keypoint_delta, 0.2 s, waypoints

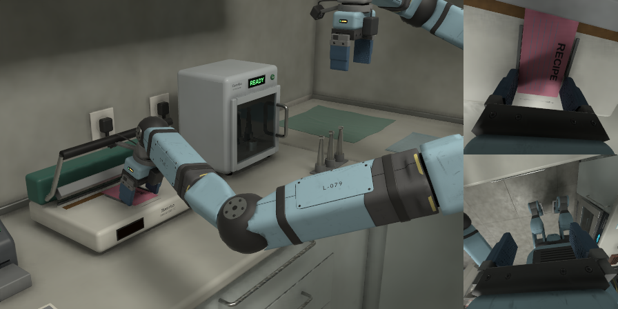R 255 206 1150, 0 100 0, 62 0 78, 94. L -226 534 1202, -27 94 21, 61 0 79, 75. Camera 1512, 0 34 94, 100 0 0

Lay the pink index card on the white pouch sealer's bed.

R500500500 L500497501497500497503500504
